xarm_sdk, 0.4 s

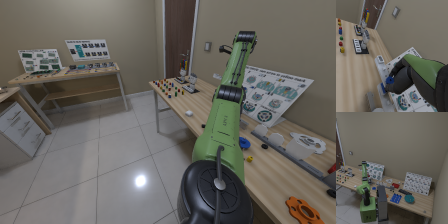R 123 -841 238, 0 -2 -100, 10 -99 2, 19, tips 17 28 125, 20 65 126, 4 58 124, -10 43 56. Base. Head -60 35. Camera 94 -77 455, 41 -71 -57, -87 -50 0
arm.set_servo_cartesian([122.7, -841.0, 237.7, 178.7, 0.0, 5.9])
arm.set_gripper_position(169)
arm.move_thumb(16.6, 27.7, 124.9)
arm.move_index(19.7, 65.2, 125.5)
arm.move_middle(3.8, 58.3, 124.3)
arm.move_ring(-10.1, 43.2, 55.6)
base.move(0.0, 0.0, 0.0)
head.move(-60.0, 35.1)

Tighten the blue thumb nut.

arm.set_servo_cartesian([123.9, -840.8, 238.0, 178.7, 0.0, 5.8])
arm.set_gripper_position(324)
arm.move_thumb(15.5, 21.6, 124.5)
arm.move_index(22.2, 71.1, 125.2)
arm.move_middle(4.9, 72.1, 124.5)
arm.move_ring(-10.1, 41.9, 61.6)
